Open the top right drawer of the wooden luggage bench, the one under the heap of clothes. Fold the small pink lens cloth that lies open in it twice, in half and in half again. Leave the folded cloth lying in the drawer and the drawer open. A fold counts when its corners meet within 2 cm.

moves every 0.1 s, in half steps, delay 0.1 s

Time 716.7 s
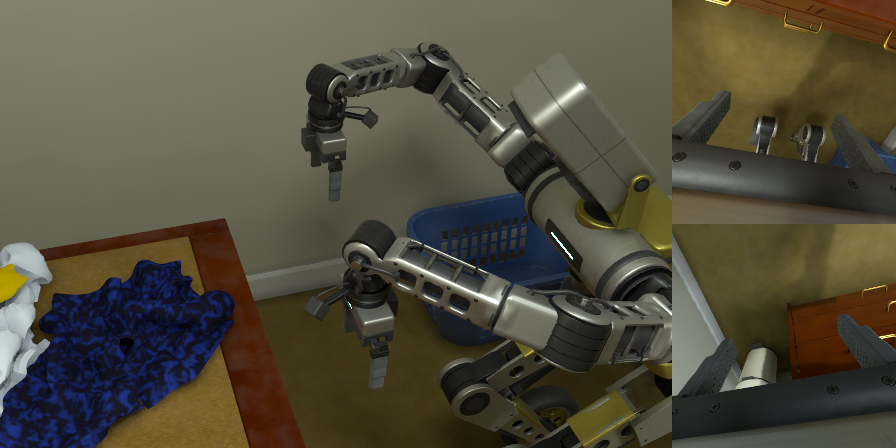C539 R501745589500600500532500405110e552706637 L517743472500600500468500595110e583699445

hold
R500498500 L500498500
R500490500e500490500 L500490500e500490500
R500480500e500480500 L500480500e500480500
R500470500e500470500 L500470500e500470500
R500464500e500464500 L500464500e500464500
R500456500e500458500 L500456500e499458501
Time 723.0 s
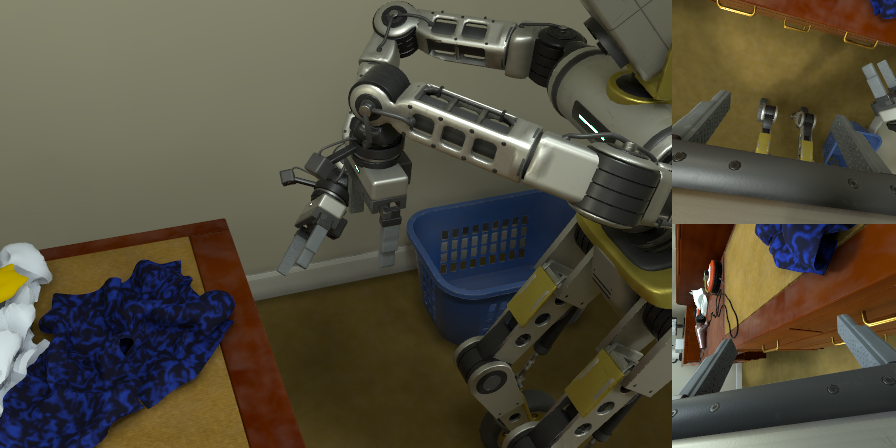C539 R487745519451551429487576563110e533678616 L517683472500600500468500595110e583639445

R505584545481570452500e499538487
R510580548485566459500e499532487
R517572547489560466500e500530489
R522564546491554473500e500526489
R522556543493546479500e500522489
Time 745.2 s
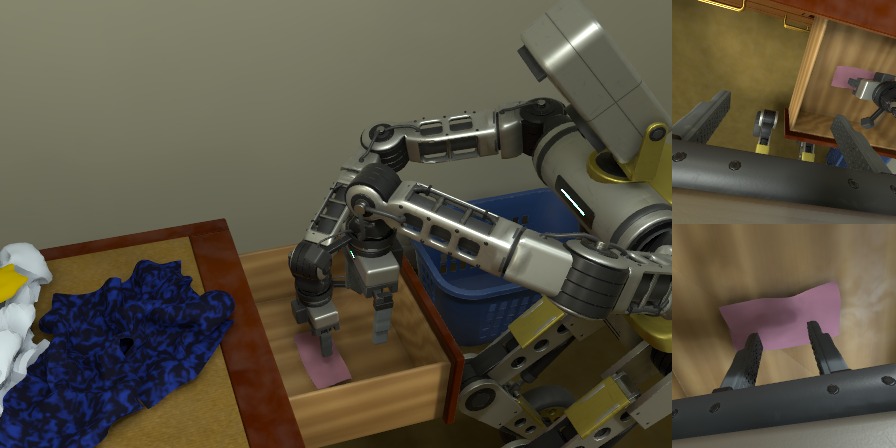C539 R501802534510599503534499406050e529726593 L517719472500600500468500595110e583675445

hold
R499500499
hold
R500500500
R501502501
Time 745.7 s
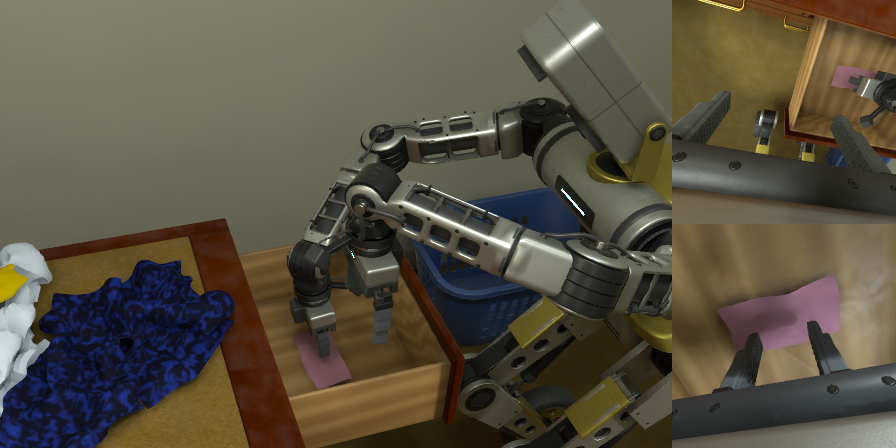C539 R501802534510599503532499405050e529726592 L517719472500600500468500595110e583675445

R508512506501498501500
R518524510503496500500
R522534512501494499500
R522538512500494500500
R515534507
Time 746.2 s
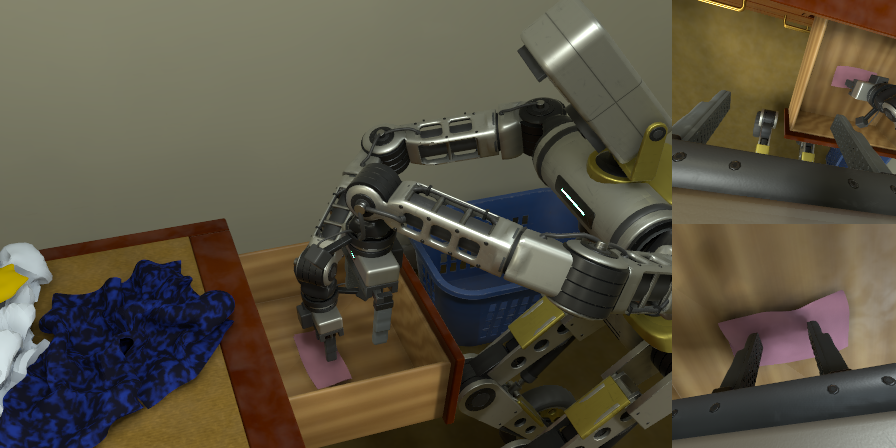C539 R505809536510599504535500406050e530729595 L517719472500600500468500595110e583675445

R507524504
R503512503
R500504500
hold
hold
hold
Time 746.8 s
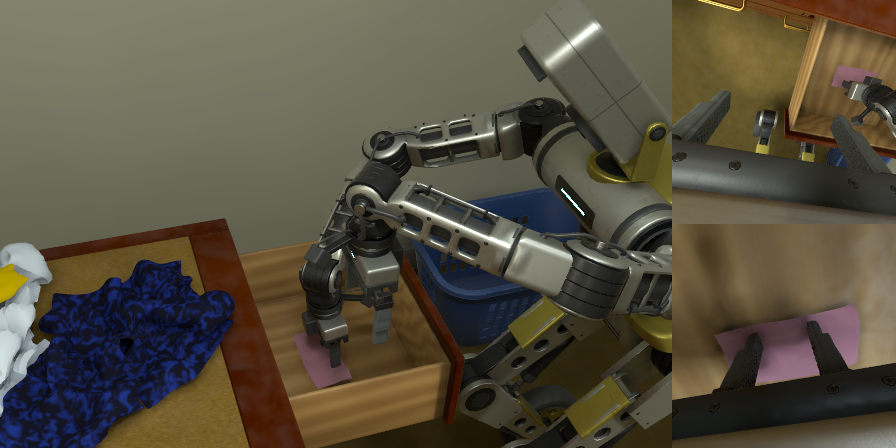C539 R506812537510599504535500406050e531731595 L517719472500600500468500595110e583675445

hold
R500502500
R500506500
R501508501
R501510501
hold
R501510501500500500496
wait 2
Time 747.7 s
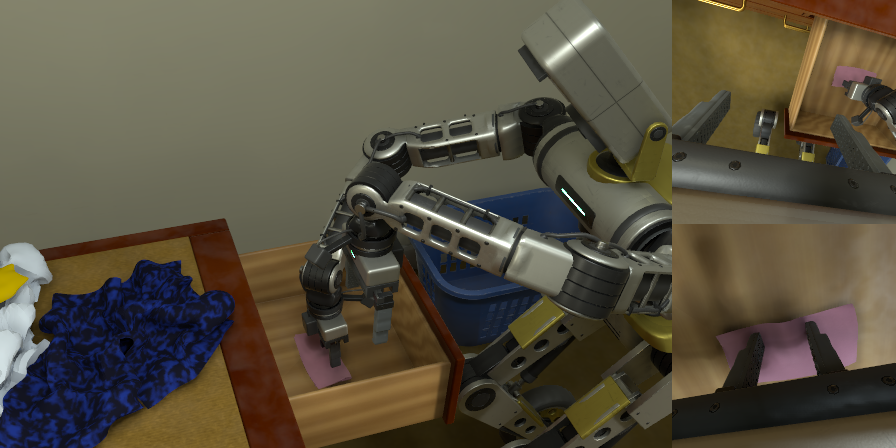C539 R506813536509600503535500406046e531731595 L517719472500600500468500595110e583675445

hold
R501510501501500499494
hold
R501510501501500499495
hold
R503510503500500500494
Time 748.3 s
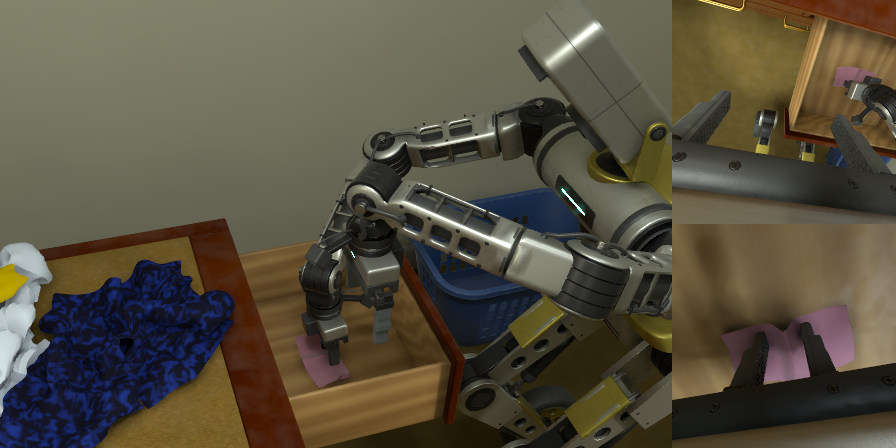C539 R506813536510599504535500407036e531731594 L517719472500600500468500595110e583675445

hold
R501510504501500499494
hold
R503512503501500499495
hold
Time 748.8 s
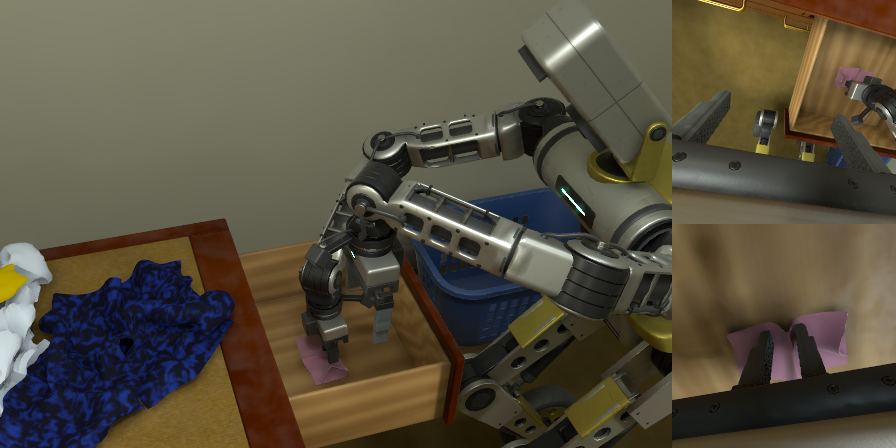C539 R506813536509599504535500406021e531731595 L517719472500600500468500595110e583675445

R503510503500500500494
hold
R503510503501500499495
R503512503
R504512502501500499496
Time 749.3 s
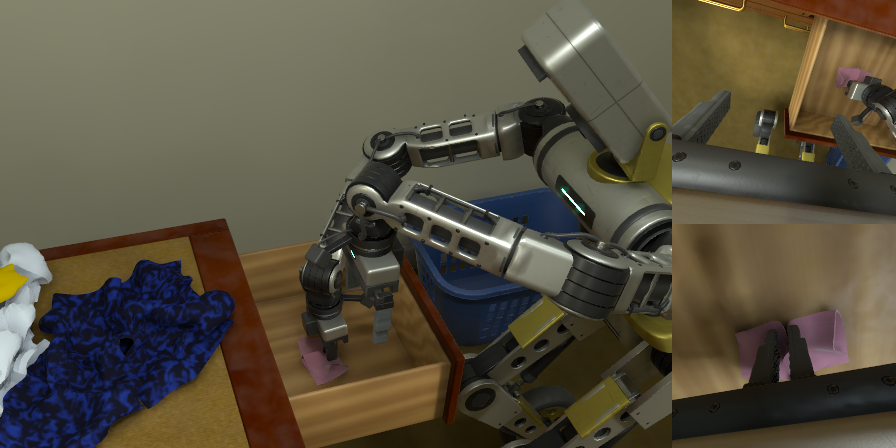C539 R506813536509600504535500406011e531731595 L517719472500600500468500595110e583675445

hold
R501510501
hold
hold
R501506504
R503502503
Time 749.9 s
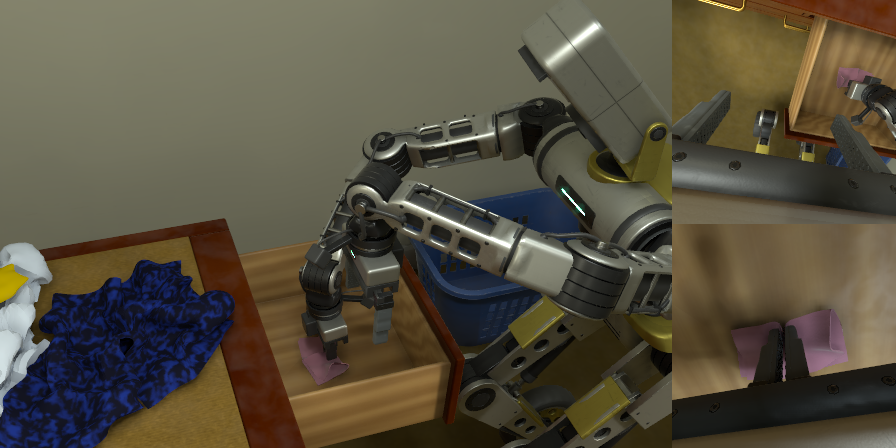C539 R506813536509599504535500406005e531731594 L517719472500600500468500595110e583675445

R503500503502500496500
R503500503
hold
R500500500
hold
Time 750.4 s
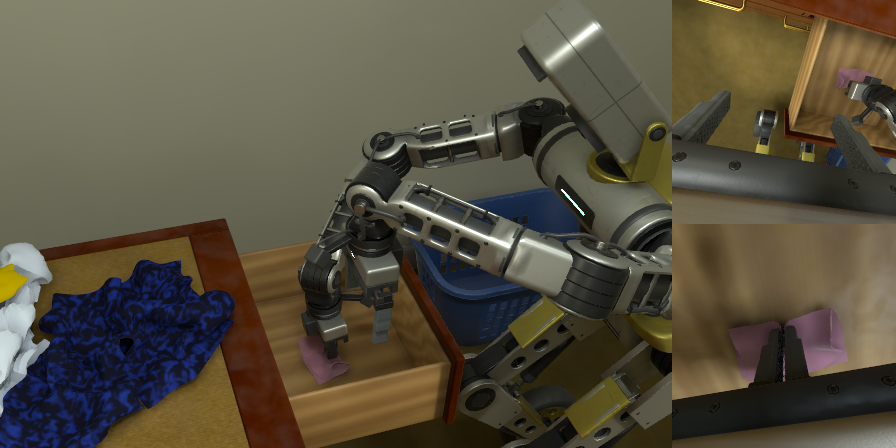C539 R506812537511599504535500406005e531731594 L517719472500600500468500595110e583675445

R501496499500500497500
R506492497503500494500
R516482493505500487500
R523472489506500480500
R527464488509500475500
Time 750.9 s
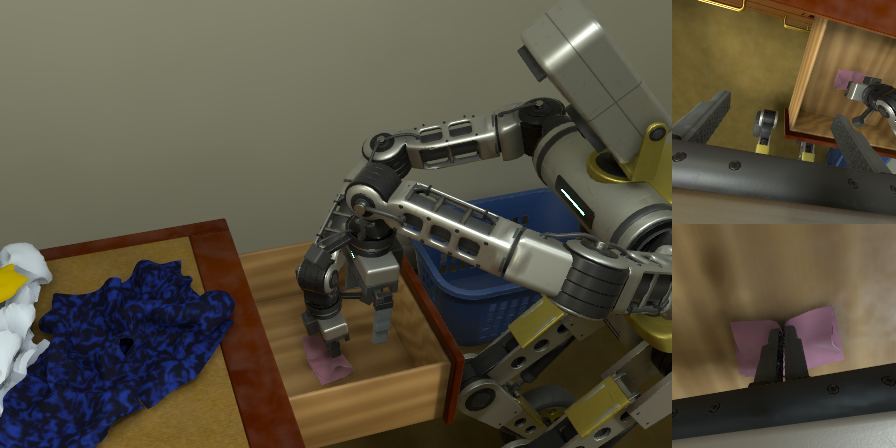C539 R509808535520598508535500406005e530731591 L517719472500600500468500595110e583675445

R529460486512500472500
R530456485511500471500
R533456485511500471500
R531456487511500471500
R530458485511500471500
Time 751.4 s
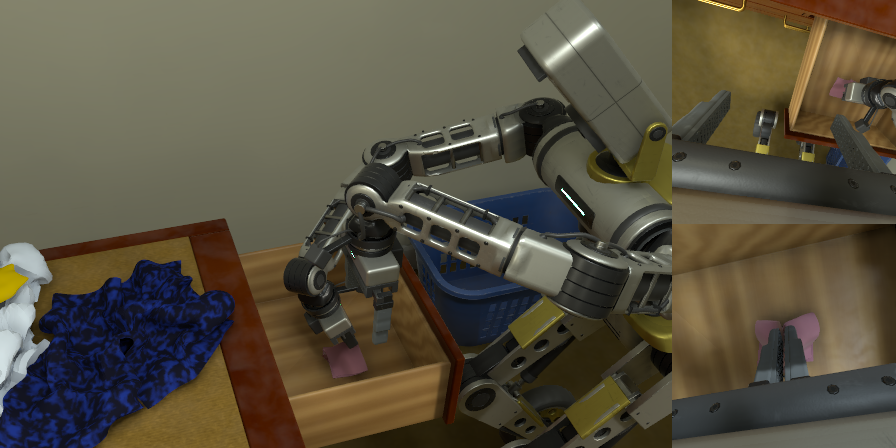C539 R517798532544589516535500406004e530729583 L517719472500600500468500595110e583675445

R524466488510500476500
R517476492506498483500
R510486496503498492500
R504494499502500496500
hold
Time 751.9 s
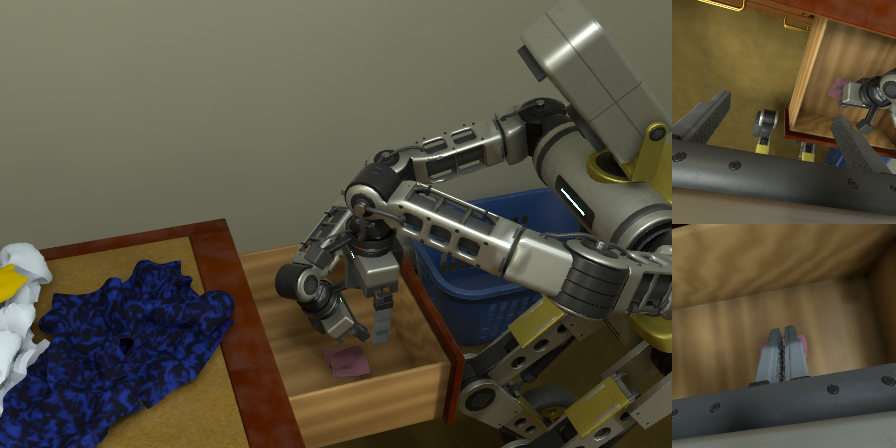C539 R522791530557579522536500407004e531729575 L517719472500600500468500595110e583675445

hold
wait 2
R497502500498500504506
R494504503497502511520
R490506504492502521500
R484508504491502528515e490478551
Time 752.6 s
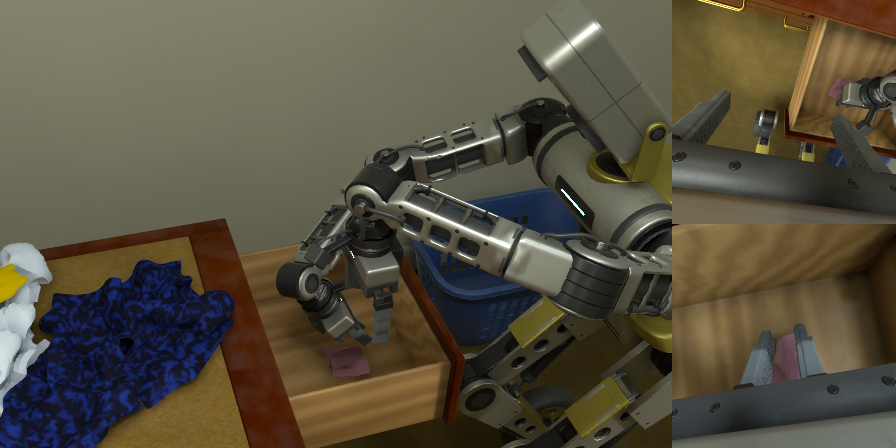C539 R521791530553582520535500406024e530728579 L517719472500600500468500595110e583675445

R483506502489502532500e490478551
R484506504488502534515e495484555
R483506505488504534500
R480506505488504534513
R482506504489502532500
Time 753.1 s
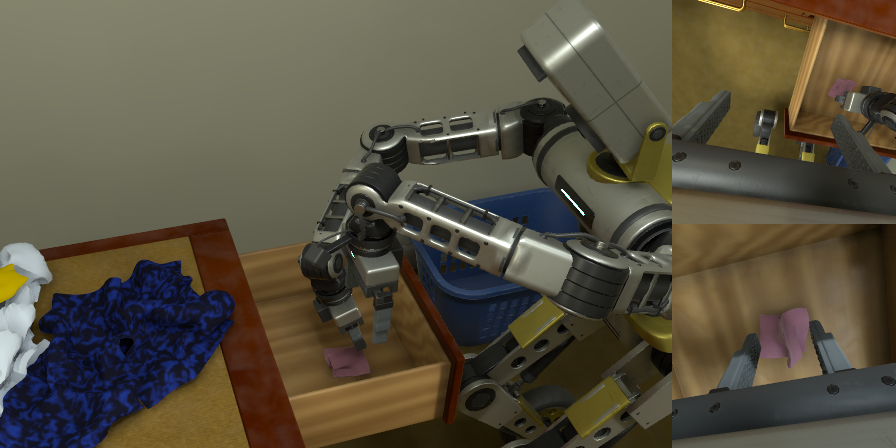C539 R517793531525596509533501405067e529724593 L517719472500600500468500595110e583675445

R484504504491502528503
R489502503493502518500
R493502501496500510500
hold
hold
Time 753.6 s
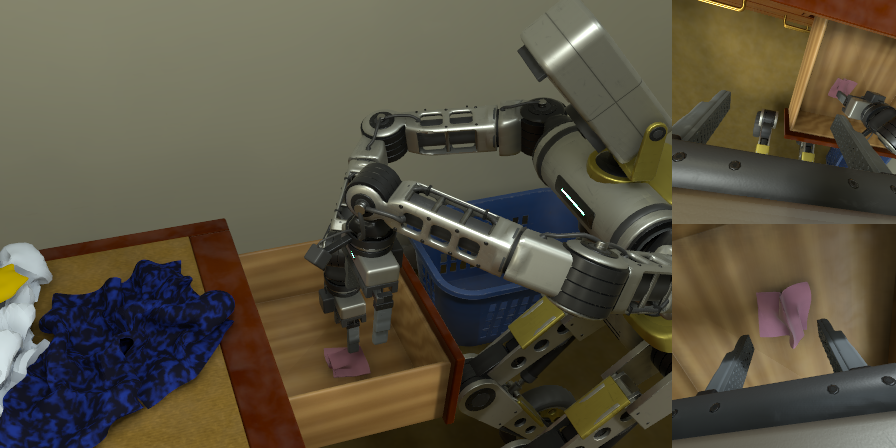C539 R513794532506600502532500405070e529723598 L517719472500600500468500595110e583675445

hold
R496510498500500503492
R492524494498500507476
R486540491497500508500
R482550490497500508500
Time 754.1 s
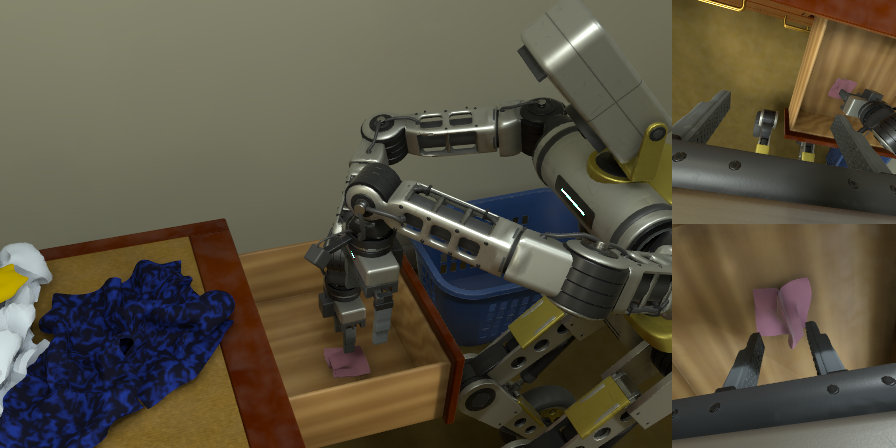C539 R512798531503600501532500405046e529724598 L517719472500600500468500595110e583675445

R489548494
R496538498
R499534499e503510494
R500532500e502508493
R500526500
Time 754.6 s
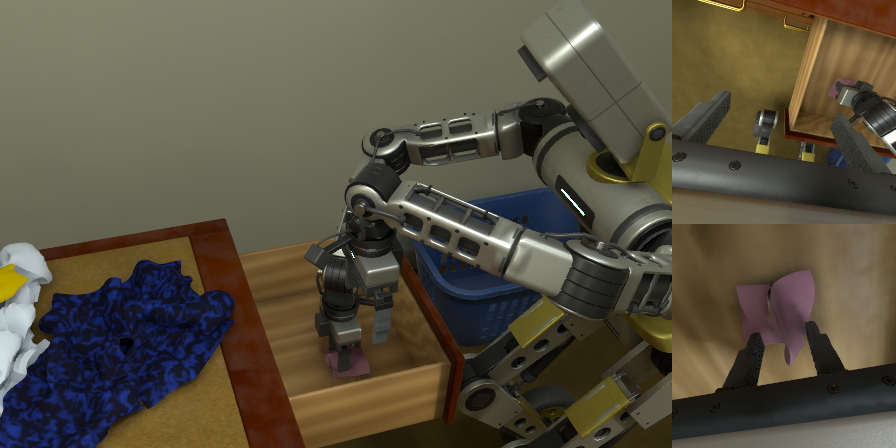C539 R510810530500600500532500405046e530730594 L517719472500600500468500595110e583675445

R500518500
R500510500
hold
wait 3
R497504500499500501500
hold
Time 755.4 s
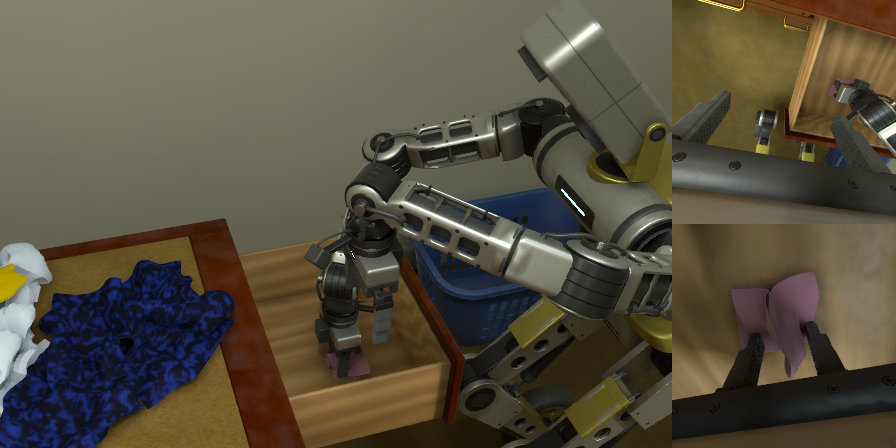C539 R510813530500600500532500405046e531731594 L517719472500600500468500595110e583675445

R500502500500500500504
R500504503
R498504504500500500505
R498504507
R498504507500500500505
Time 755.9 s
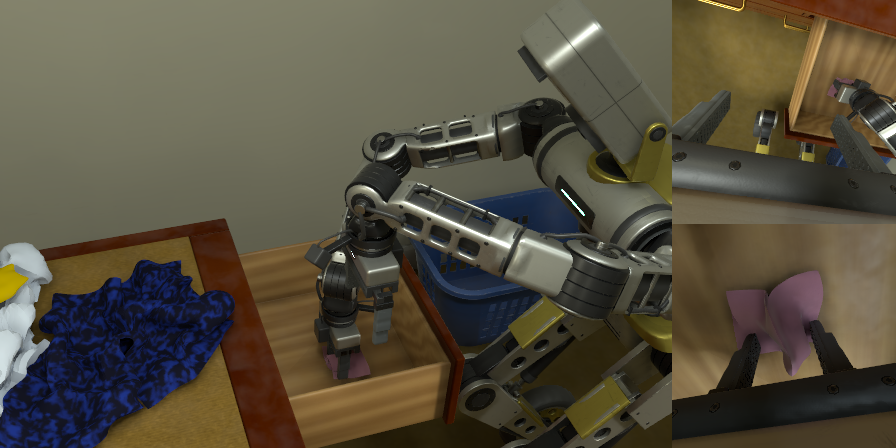C539 R509813530500600499532500405055e531731595 L517719472500600500468500595110e583675445

R498504507
R498506507
hold
hold
hold
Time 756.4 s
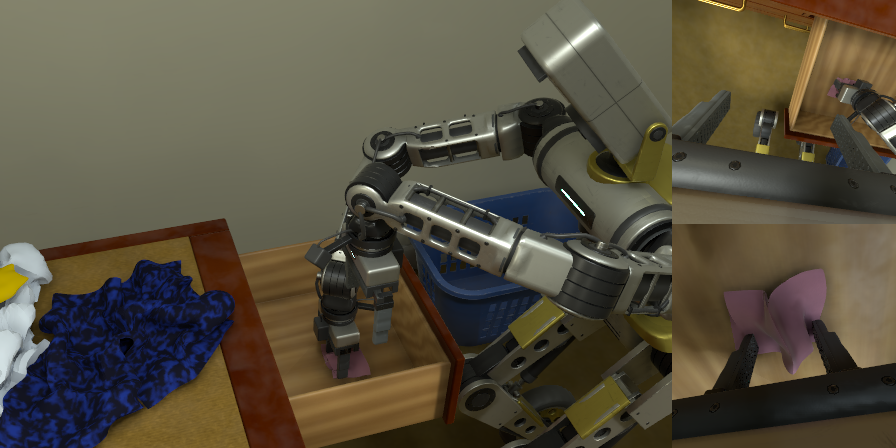C539 R509813531500600499532499405060e531731595 L517719472500600500468500595110e583675445

R500500503
R500494503
R500484503
R500472500500500500503
R504458499
R507450499
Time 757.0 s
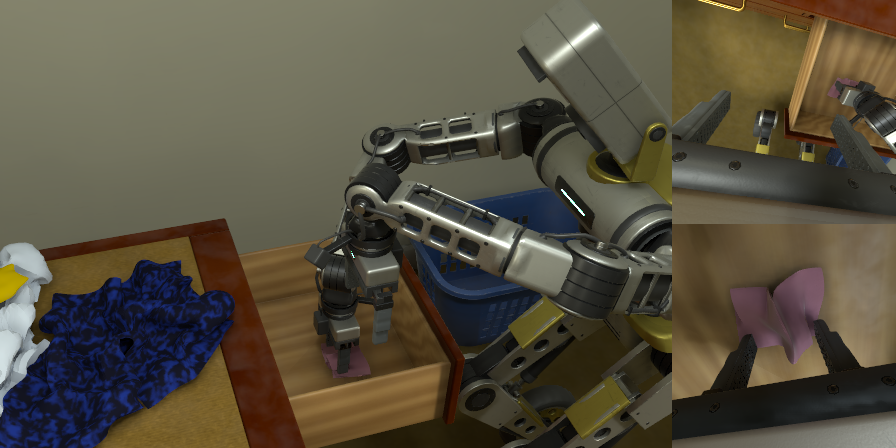C539 R509808531500600500532500405063e530730596 L517719472500600500468500595110e583675445

R506460500
R504476499
R503490500
hold
R500500500
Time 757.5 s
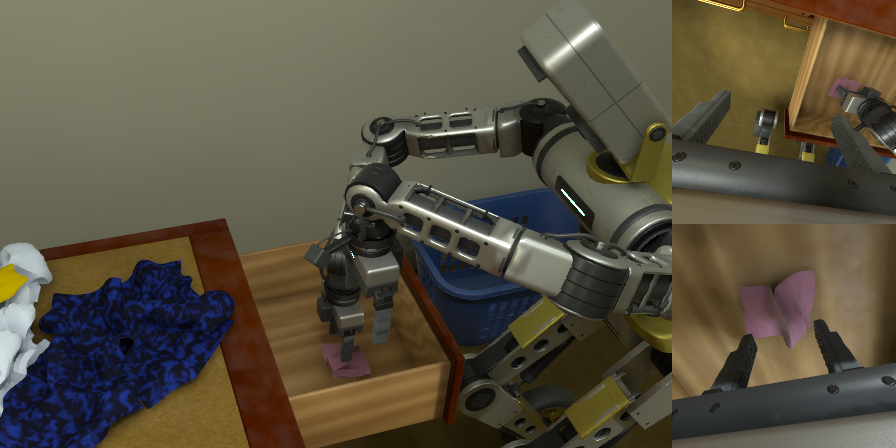C539 R511800531500600500532500405063e530726599 L517719472500600500468500595110e583675445

hold
R501500499500500500493
R506504500502498496500
R514510500503496492482
R521522502505496487500
R521532502506494486500
R513538502504496490500
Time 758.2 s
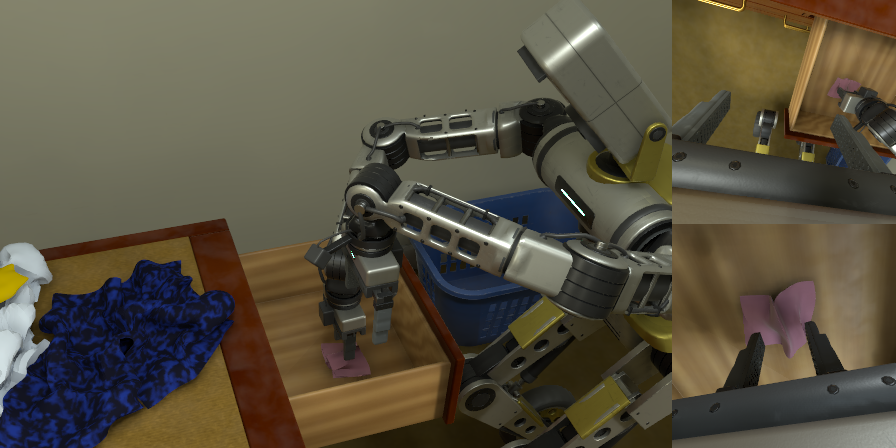C539 R514804532507600502534500406045e530729596 L517719472500600500468500595110e583675445

R504536502e502512487
R501532501
R500524500
R500514500
hold
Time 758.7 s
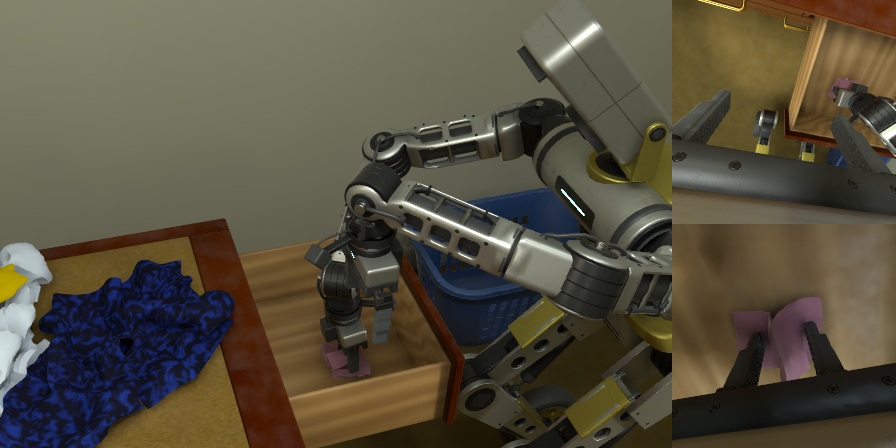C539 R515812532510599504535500406045e531732594 L517719472500600500468500595110e583675445

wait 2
R500502500
R500504500500498500500
R500506500
R499506501500500500507
R498506504
R498506507500500500506
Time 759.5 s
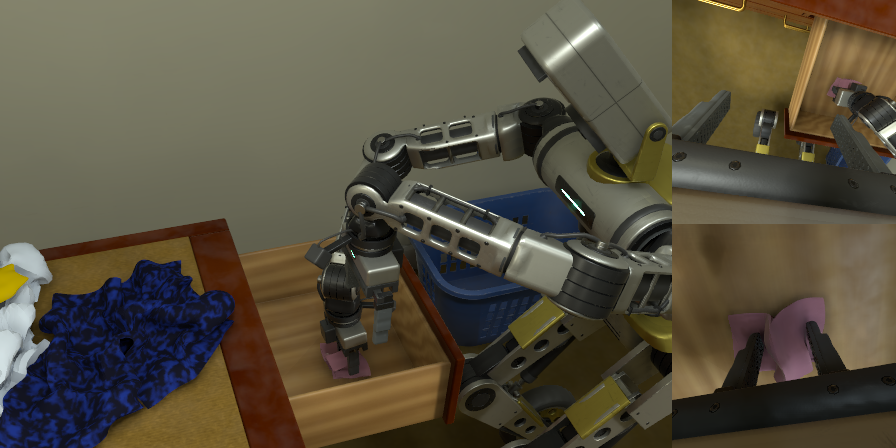C539 R515812532510599504536500407052e531732594 L517719472500600500468500595110e583675445

R498506510
R498506510501500499507
R497506511
R497506511501500501506
R498508513
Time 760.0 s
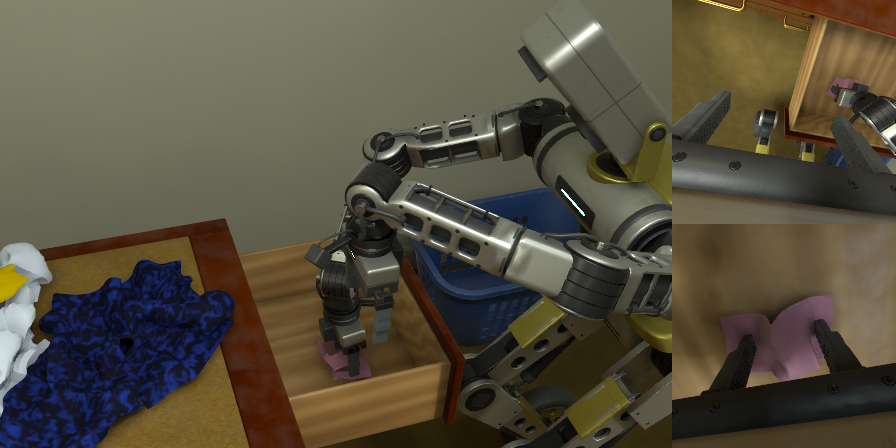C539 R514812533510599503536500407071e531732596 L517719472500600500468500595110e583675445

R498508513501500499507
R500508511
R498508510501500499506
R498508513
R498508513501500499507
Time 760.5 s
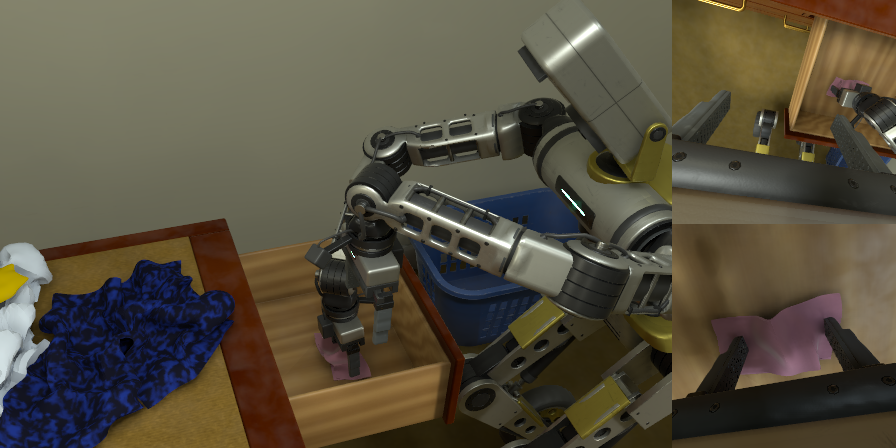C539 R513812535509600503536500407084e531732597 L517719472500600500468500595110e583675445

R498508513
R498508513501500499506
R498508513
R500508511501500501507
R500508511
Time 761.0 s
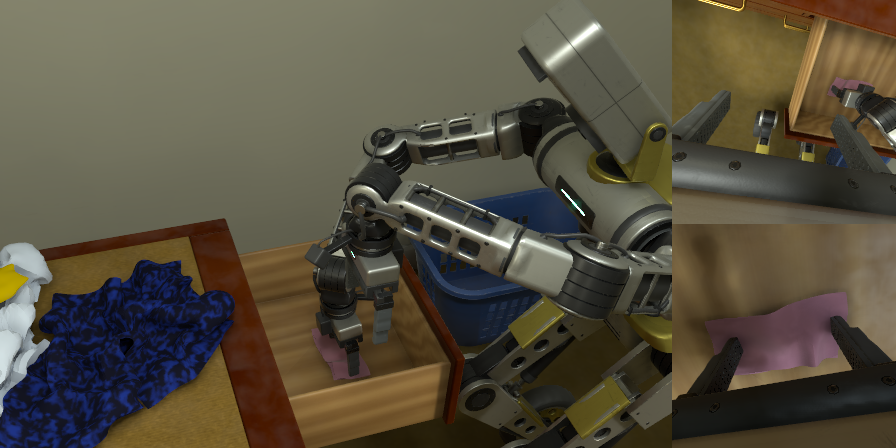C539 R513812537509600503536500407104e531731599 L517719472500600500468500595110e583675445

R500506511501500499506
R498506513
R498508510
R500508508
hold
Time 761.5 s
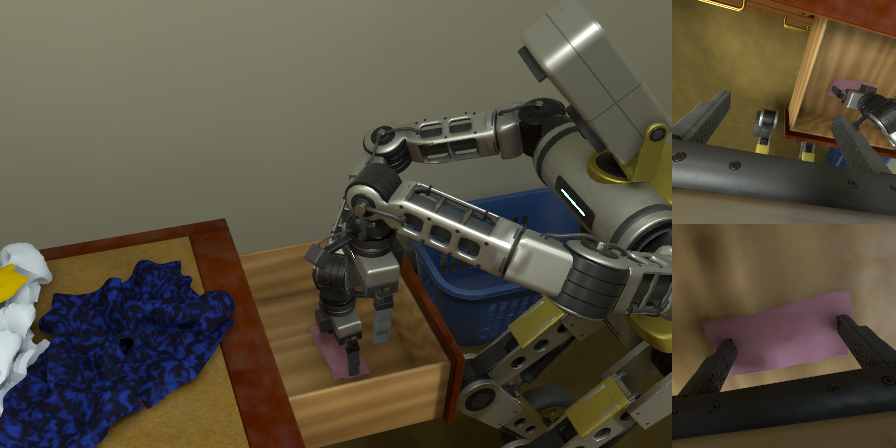C539 R512812539509600503537500407109e531731600 L517719472500600500468500595110e583675445

hold
R500502506
R500496506501502499497
R500486503
R497474500500500500490
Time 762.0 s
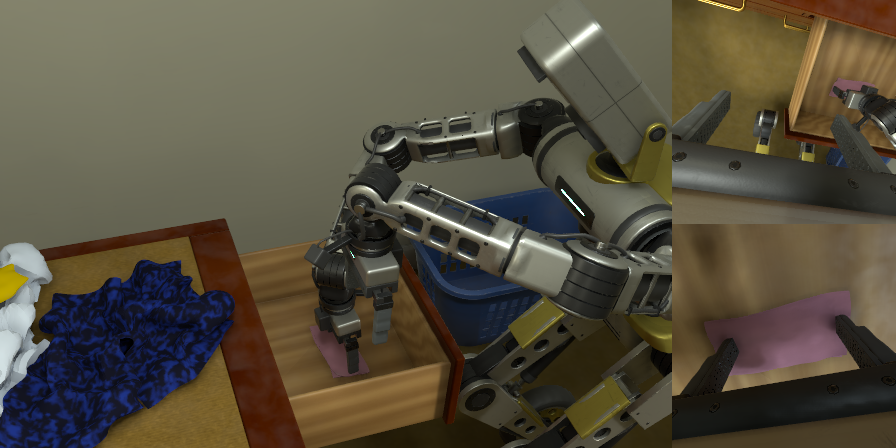C539 R512811540510599504536500407106e531731601 L517719472500600500468500595110e583676445

R493462498500502500475
R489456497500506500473
R489464497500506500500
R493480498500504500500
R496492498
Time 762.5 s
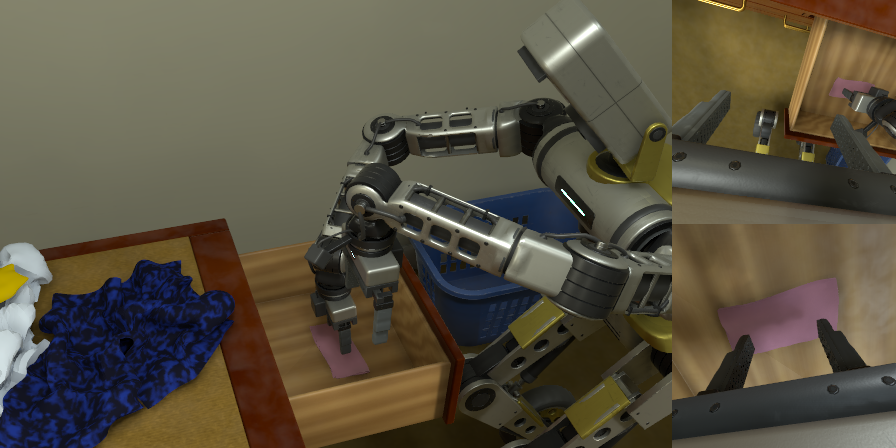C539 R510802539509599503532500405070e530727602 L517719472500600500468500595110e583675445

hold
hold
hold
R500500500496458498497
R500500500492416497500e497492497
R500500500492400497497
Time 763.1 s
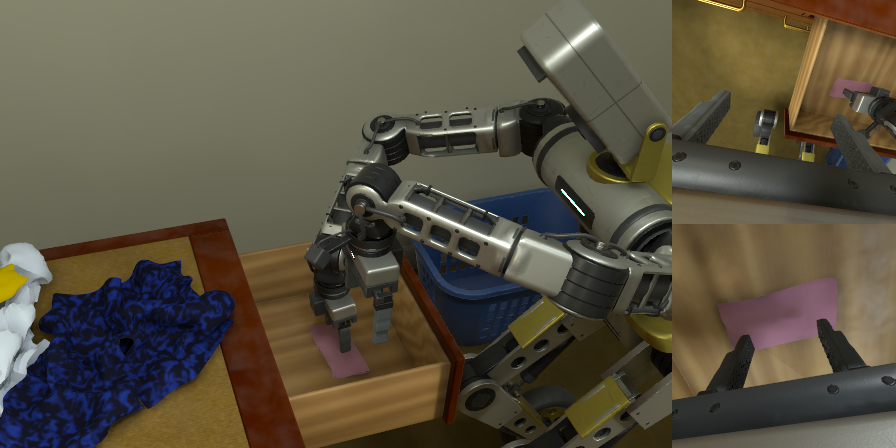C539 R510802539510599503552498415067e530726601 L517719472500600500468500595110e583675445

R500500500492398497496
R500500500490398496500
R500500500490400496500
R500500500492400497500e499492499
R500500500492398497496
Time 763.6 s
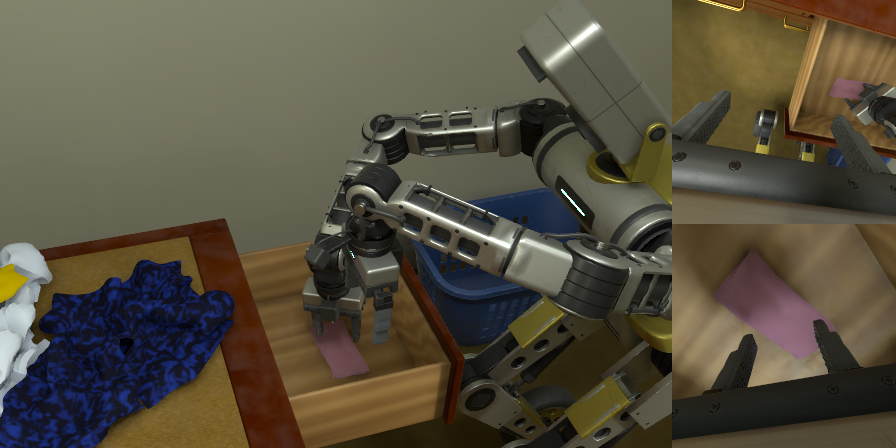C539 R510802539510599503599490495063e530725601 L517719472500600500468500595110e583675445

R500500500490398496500
R501502501490400496497
R500500500489400497500e499492501
R500500500490398498500
R500500500492398497500
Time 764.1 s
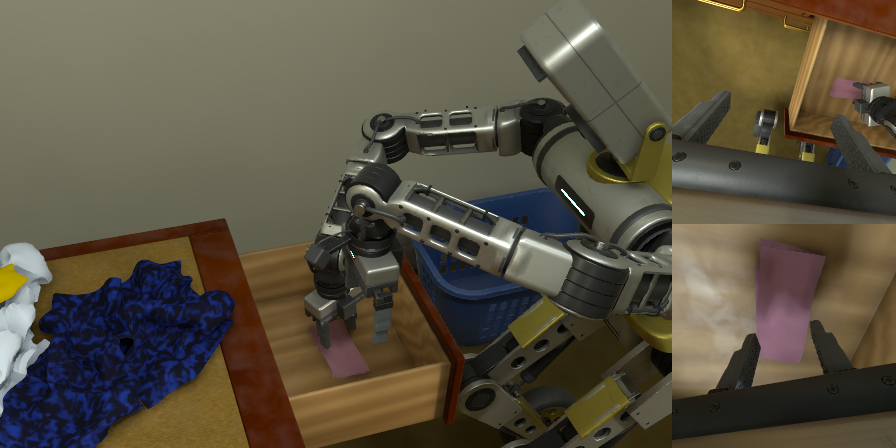C539 R510802539510599503560492580056e530724601 L517719472500600500468500595110e583675445

R500500500490400496496
R500500500490400496500
R501500501492406497500e499494499
R511504506493442498500
R521506513497480500500
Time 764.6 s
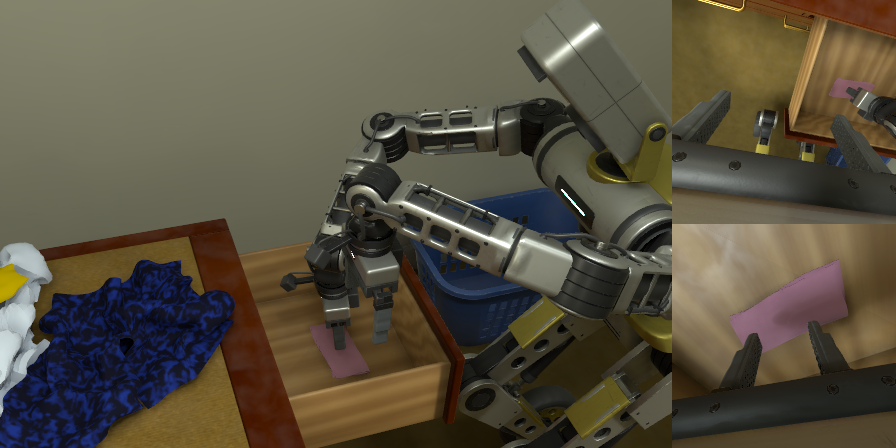C539 R510802539510599504480498598052e530724601 L517719472500600500468500595110e583675445

R522508517
R518506513
R510504507
hold
hold
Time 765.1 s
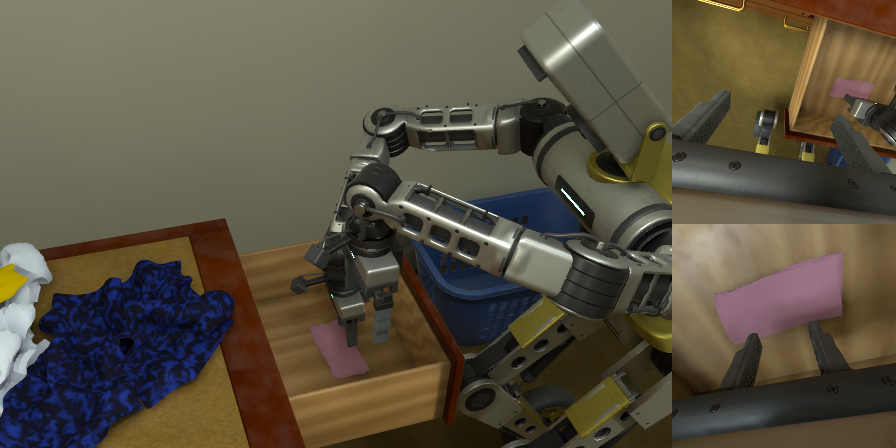C539 R514803542509600503471499596052e531724605 L517719472500600500468500595110e583675445

R501510501500496500500
R501522501499492499500
R503532503499490499500
R503536503500490500500
R501532501
